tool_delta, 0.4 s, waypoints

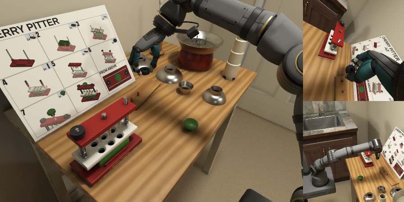R -3 290 510, 0 100 0, -94 0 -33, 22, tips 13 23 104, 20 57 105, 5 56 105. Base. Camera 456, 3 62 78, 100 -5 0

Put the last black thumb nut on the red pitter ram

R563549478500501442485t501518495i498491498m500491497 B500500500
